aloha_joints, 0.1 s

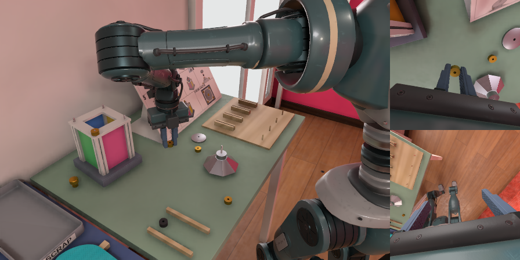R joints 92 52 -62 120 -73 115 -109, 357 -215 383, 0 0 -100, 0 -100 0, 110. L joints 62 94 -96 113 -103 59 38, 288 461 74, 0 0 -100, 26 -96 0, 20. Torso joints 454. Base. Camera -458 493 614, 82 -12 -55, -15 -99 0
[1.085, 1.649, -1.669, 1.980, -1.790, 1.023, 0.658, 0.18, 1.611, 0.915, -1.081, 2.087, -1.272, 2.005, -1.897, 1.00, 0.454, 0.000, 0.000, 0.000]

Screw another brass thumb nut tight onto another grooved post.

[1.158, 1.689, -1.662, 2.010, -1.754, 1.097, 0.760, 0.10, 1.614, 0.913, -1.079, 2.084, -1.268, 2.009, -1.896, 1.00, 0.453, 0.000, 0.000, 0.000]
